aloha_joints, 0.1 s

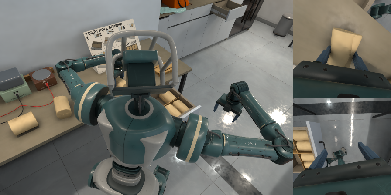R joints 93 80 -86 118 -90 93 58, 386 -367 942, 8 -3 -100, -34 -94 0, 98. L joints 77 59 -80 99 83 -89 116, 466 312 860, 0 0 -100, -97 24 0, 65. Torso joints 336. Base. Camera -387 -146 1727, 66 20 -72, 35 -93 7
[1.338, 1.036, -1.403, 1.731, 1.447, -1.559, 2.019, 0.59, 1.627, 1.394, -1.503, 2.062, -1.576, 1.631, 1.018, 0.89, 0.336, 0.000, 0.000, 0.000]

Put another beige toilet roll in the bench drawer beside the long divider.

[1.356, 1.036, -1.390, 1.736, 1.460, -1.585, 2.023, 0.58, 1.627, 1.394, -1.503, 2.062, -1.576, 1.631, 1.018, 0.89, 0.337, 0.000, 0.000, 0.000]
